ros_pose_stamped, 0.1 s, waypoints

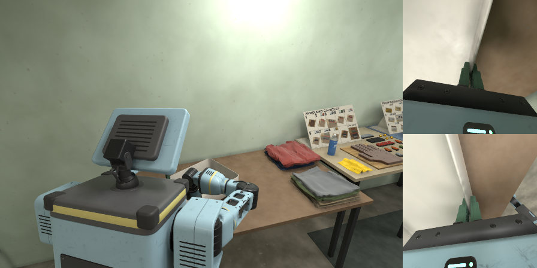R 445 -51 96, 2 2 -100, -62 -79 -3, 5. L 646 204 95, -2 -3 -100, 61 79 -4, 5. Base. Camera -338 -398 906, 87 29 -40, 28 -96 -9
right_pose: {position: {x: 0.4448, y: -0.0515, z: 0.0962}, orientation: {x: -0.945, y: 0.326, z: -0.006, w: 0.015}}
right_gripper: {position: 0.0053}
left_pose: {position: {x: 0.6459, y: 0.2045, z: 0.0946}, orientation: {x: -0.325, y: -0.946, z: 0.016, w: 0.007}}
left_gripper: {position: 0.0046}
base: {forward: 0.0000, left: 0.0000, turn_left: 0.000}

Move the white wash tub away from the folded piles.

right_pose: {position: {x: 0.4344, y: -0.0394, z: 0.0971}, orientation: {x: -0.938, y: 0.346, z: -0.013, w: 0.029}}
right_gripper: {position: 0.0002}
left_pose: {position: {x: 0.6453, y: 0.2074, z: 0.0963}, orientation: {x: -0.345, y: -0.938, z: 0.033, w: 0.010}}
left_gripper: {position: 0.0000}
base: {forward: 0.0000, left: 0.0003, turn_left: 0.000}
